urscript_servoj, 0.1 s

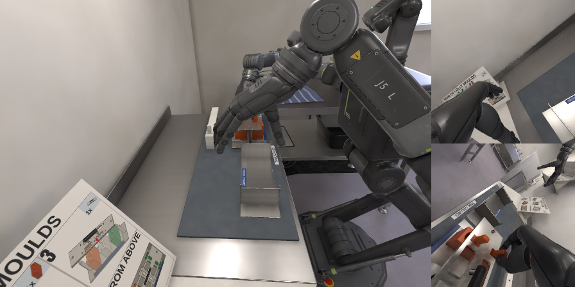R joints 107 47 -89 105 107 -56 -39, 488 -97 139, 33 2 -94, 1 100 2, 1, tips 15 36 125, 16 59 126, 7 45 64, -10 41 58, -22 41 53. L joints 114 64 -65 92 83 -100 26, 479 380 302, 0 0 -100, -100 0 0, 96, tips 15 12 123, 21 -106 124, 4 -106 125, -13 -107 122, -28 -104 102. Torso joints 253. Base. Camera 501 747 534, 11 -84 -54, -99 -8 -8
servoj([1.8610, 0.8257, -1.5486, 1.8315, 1.8717, -0.9764, -0.6761]) # right
rq_move(253) # right
set_thumb([0.015, 0.036, 0.125]) # right
set_index([0.016, 0.059, 0.126]) # right
set_middle([0.007, 0.045, 0.064]) # right
set_ring([-0.010, 0.041, 0.058]) # right
set_little([-0.022, 0.041, 0.053]) # right
servoj([1.9947, 1.1103, -1.1420, 1.6074, 1.4443, -1.7369, 0.4588]) # left
rq_move(0) # left
set_thumb([0.015, 0.012, 0.123]) # left
set_index([0.021, -0.106, 0.124]) # left
set_middle([0.004, -0.106, 0.125]) # left
set_ring([-0.013, -0.107, 0.122]) # left
set_little([-0.028, -0.104, 0.102]) # left
set_torso([0.253])
set_base([0.000, 0.000, 0.0000])

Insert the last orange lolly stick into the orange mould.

servoj([1.8400, 0.8309, -1.5556, 1.8426, 1.8519, -0.9566, -0.6755]) # right
rq_move(255) # right
set_thumb([0.016, 0.045, 0.123]) # right
set_index([0.017, 0.051, 0.123]) # right
set_little([-0.021, 0.041, 0.052]) # right
set_base([0.000, 0.000, -0.0004])
